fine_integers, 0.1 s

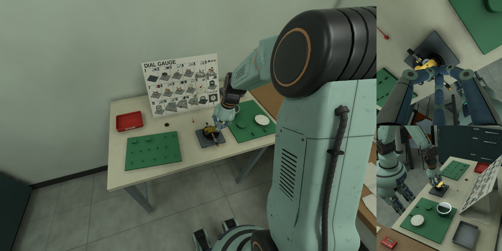R 446 -89 85, 3 8 -100, -95 -32 -6, 2, tips 0 -9 145, 8 3 145, -8 5 145. Base. Head -17 50. Camera 47 187 649, 62 -19 -77, -29 -96 0
44572,-8921,8474,-24800,17816,326,166,0,-864,14511,805,282,14489,-813,456,14538,0,0,0,-2971,8715

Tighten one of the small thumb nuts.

44544,-8852,8424,-25812,16311,277,300,0,-1164,14560,856,534,14489,-913,558,14487,-13,-4,1,-2972,8712
